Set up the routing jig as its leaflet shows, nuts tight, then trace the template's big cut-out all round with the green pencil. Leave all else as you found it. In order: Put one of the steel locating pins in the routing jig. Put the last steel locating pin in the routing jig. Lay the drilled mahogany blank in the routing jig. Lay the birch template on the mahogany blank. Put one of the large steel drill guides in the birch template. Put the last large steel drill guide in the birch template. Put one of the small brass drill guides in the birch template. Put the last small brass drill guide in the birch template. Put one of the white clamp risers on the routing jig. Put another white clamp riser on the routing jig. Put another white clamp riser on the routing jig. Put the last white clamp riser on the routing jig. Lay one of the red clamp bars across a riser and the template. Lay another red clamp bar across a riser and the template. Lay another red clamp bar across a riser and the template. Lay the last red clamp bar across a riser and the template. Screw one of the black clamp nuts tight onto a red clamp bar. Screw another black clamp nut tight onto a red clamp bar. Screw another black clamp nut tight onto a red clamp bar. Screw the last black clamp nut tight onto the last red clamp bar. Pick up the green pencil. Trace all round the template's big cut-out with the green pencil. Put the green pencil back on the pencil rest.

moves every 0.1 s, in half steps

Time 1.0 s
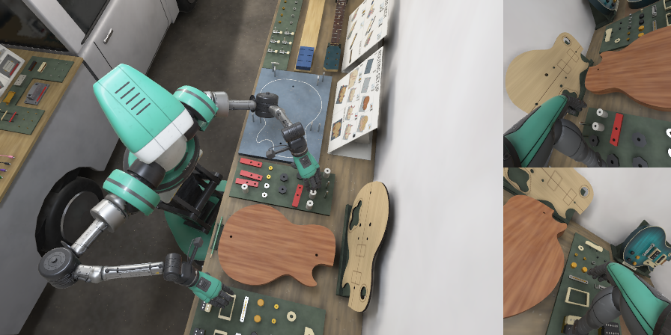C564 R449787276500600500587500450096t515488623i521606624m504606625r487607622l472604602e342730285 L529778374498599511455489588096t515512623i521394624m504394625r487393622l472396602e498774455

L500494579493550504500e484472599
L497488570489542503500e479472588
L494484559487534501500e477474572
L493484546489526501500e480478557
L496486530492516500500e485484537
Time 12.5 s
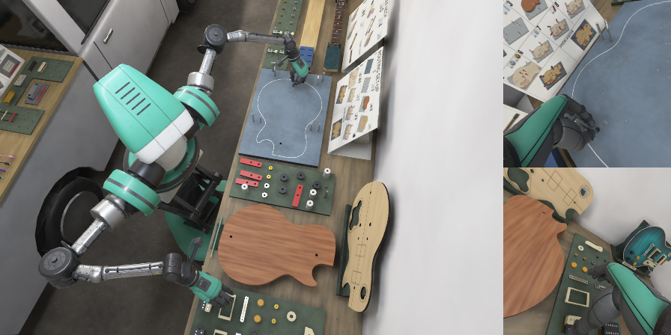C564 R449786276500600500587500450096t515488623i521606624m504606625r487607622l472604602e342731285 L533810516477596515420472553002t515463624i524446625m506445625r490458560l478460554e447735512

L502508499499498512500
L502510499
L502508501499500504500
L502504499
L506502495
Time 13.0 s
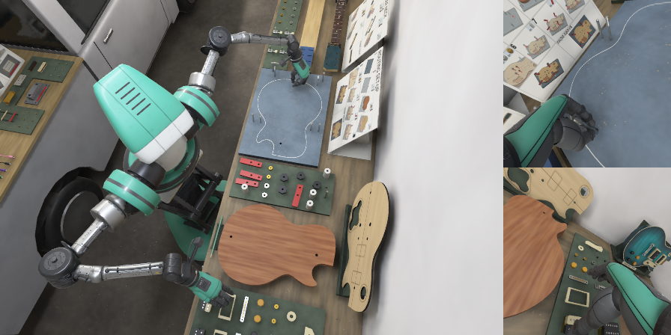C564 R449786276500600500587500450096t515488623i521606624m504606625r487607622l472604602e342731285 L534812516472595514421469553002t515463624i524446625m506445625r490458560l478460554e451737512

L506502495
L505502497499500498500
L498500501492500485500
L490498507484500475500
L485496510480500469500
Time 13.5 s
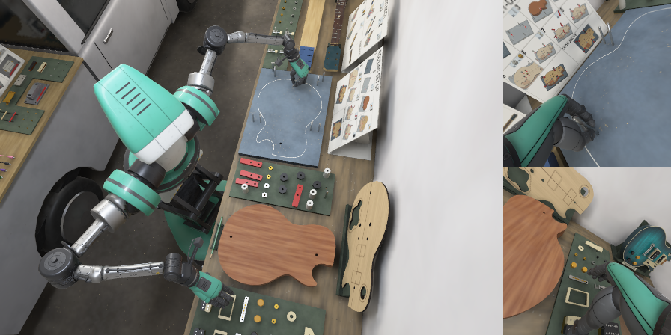C564 R449787276500600500587500450096t515488623i521606624m504606625r487607622l472604602e343731285 L534813516484599507418483555002t515462624i524446625m506446625r490458560l478460554e447737513

L485498510479500471500
L487500511484500477500
L491502508488500482500
L494502505
hold
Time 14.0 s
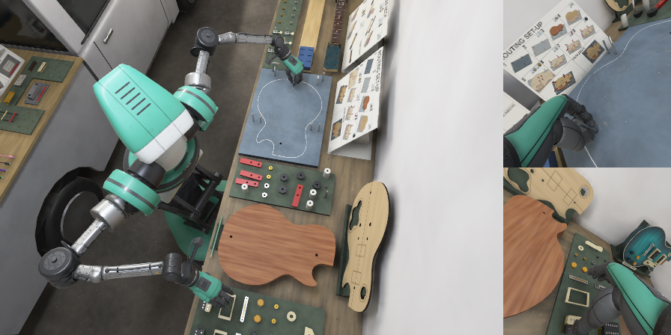C564 R449786276500600500587500450096t515488623i521606624m504606625r487607622l472604602e342731285 L532813518501600496417503556002t515462624i524446625m506446625r490458560l478460554e437740515

hold
hold
L500502500
L500506500
L502508501
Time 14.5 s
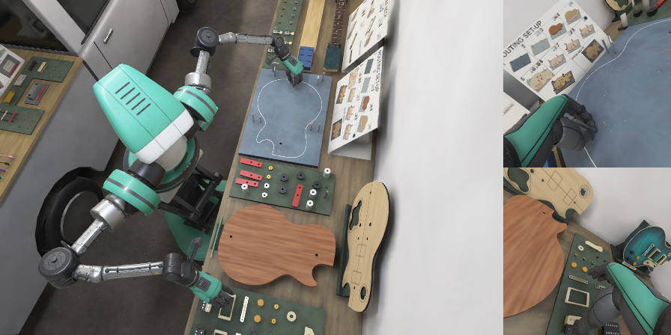C564 R449787276500600500587500450096t515488623i521606624m504606625r487607622l472604602e342731285 L532814518500600496417503556002t515462624i524446625m506446625r490458560l478460554e437740515

L502508501
L500508500
L500508500t501496499m500502499
L500506500
L500504500
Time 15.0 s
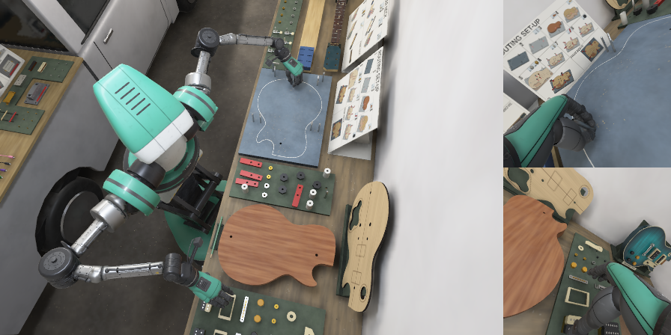C564 R449786276500600500587500450096t515488623i521606624m504606625r487607622l472604602e342731285 L532816518500600496417503556002t515463624i524446625m506446625r490458560l478460554e438741515

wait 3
Lt500498500m500501500
Lt501500500i500501500m500501500
Lt500501500i500499500m500499500
Lt500502500i500498500m500498500
Lt500502500i500497500m500497500
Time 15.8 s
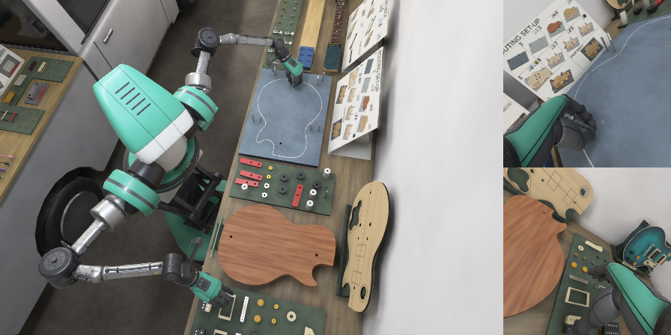C564 R449787276500600500587500450096t515488623i521606624m504606625r487607622l472604602e342731285 L532816518500600496417503556004t515464624i524445625m506445625r490458560l478460554e438741515

Lt500503500i500496500m500496500
Lt500508500i500490500m500491500r500500502l500500502
Lt500507500i500490500m500491500l501502503
hold
Lr500500502l501501503
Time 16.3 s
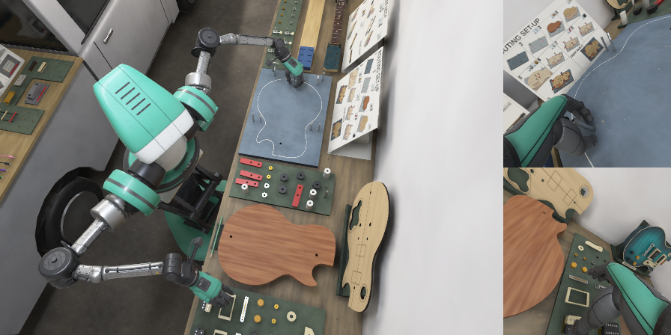C564 R449787276500600500587500450096t515488623i521606624m504606625r487607622l472604602e342731285 L532816518500600496417503556021t515472625i524435625m506436625r490458562l479461556e438741515

Lr500500502l500500502
hold
Lr500500502l500500501
hold
L499480502r500501501
L498448501r500501501
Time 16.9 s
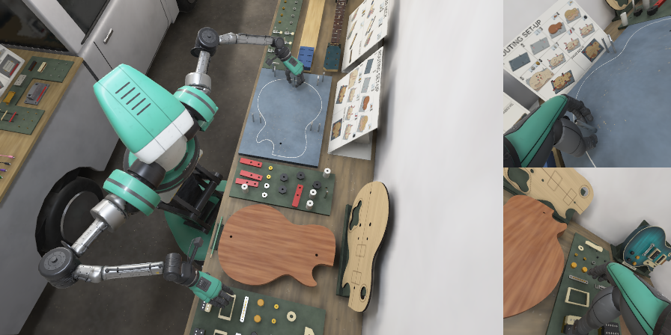C564 R449787276500600500587500450096t515488623i521606624m504606625r487607622l472604602e342731285 L532813518500600496417503556024t515473625i524434625m506434625r490459565l479461559e438741515

L498422491
L503408476498502499500r500501501
L508424450498504499500
L512458420500506500500
L519484399500508500500
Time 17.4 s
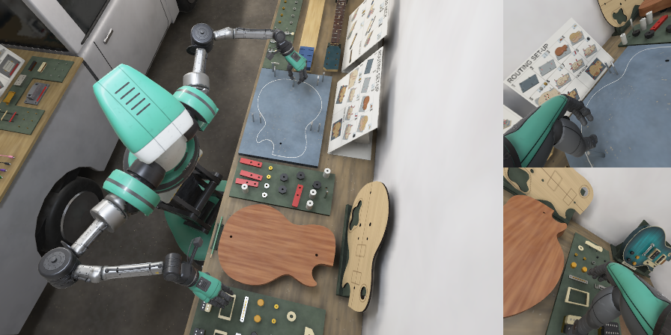C564 R449786276500600500587500450096t515488623i521606624m504606625r487607622l472604602e342731285 L534796504501600496419503558024t515473625i524434625m506434625r490460566l479461559e434734514

L520496393499510498500
L516502392499510498500e523488494
L514502394499508498500
L512500393498508499500
L514498394501510498500
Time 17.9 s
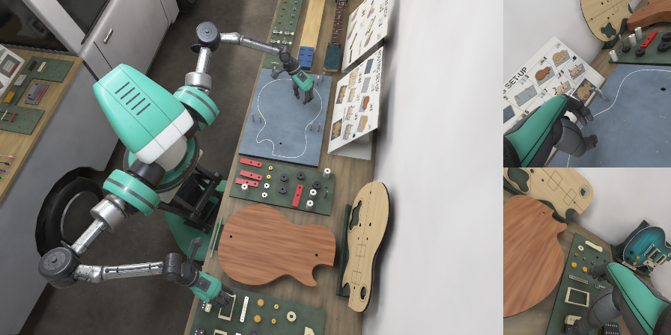C564 R449786276500600500587500450096t515488623i521606624m504606625r487607622l472604602e343731285 L539796475501600495424504565024t515473625i524434625m506434625r490460566l479461559e441731513

L516498394501510498500
L514500392498508499500
L515500390499508498500
L515500390499508498500
L514500392499508498500
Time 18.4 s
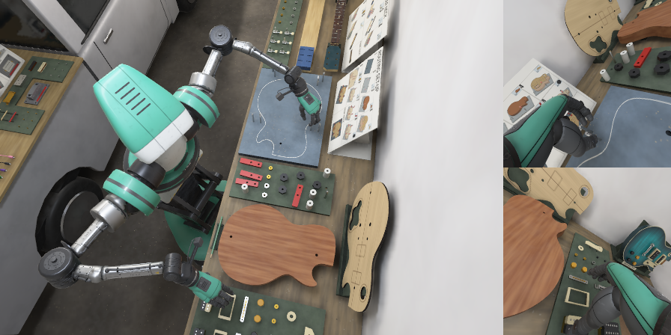C564 R449786276500600500587500450096t515488623i521606624m504606625r487607622l472604602e342731285 L543796445502600495430505571024t515473625i524434625m506434625r490460566l479461559e455734510

L516500392499510498500
L518498393499510498500
L518498393499508498500
L518498393501508498500
L518500393501508498500
